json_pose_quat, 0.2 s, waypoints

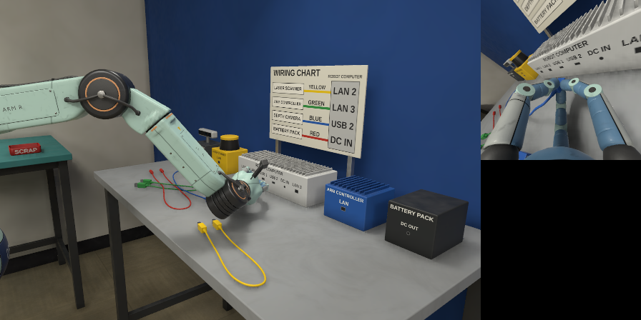R 710 -162 60, 79 60 -13, 15 -40 -91, 6, tips 0 -11 147, 6 4 145, -12 7 147. Base. Camera 87 -973 381, 56 80 -24, 82 -57 0
{"arm": {"position": [0.710, -0.162, 0.060], "rotation": [0.515, -0.729, 0.188, -0.410], "gripper": 0.006, "thumb": [0.000, -0.011, 0.147], "index": [0.006, 0.004, 0.145], "middle": [-0.012, 0.007, 0.147]}, "base": [0.000, 0.000, 0.000]}

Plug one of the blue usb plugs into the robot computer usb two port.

{"arm": {"position": [0.712, -0.162, 0.059], "rotation": [0.525, -0.721, 0.173, -0.417], "gripper": 0.000, "thumb": [-0.001, -0.004, 0.144], "index": [0.006, 0.004, 0.146], "middle": [-0.005, -0.001, 0.143]}, "base": [0.001, 0.000, 0.000]}
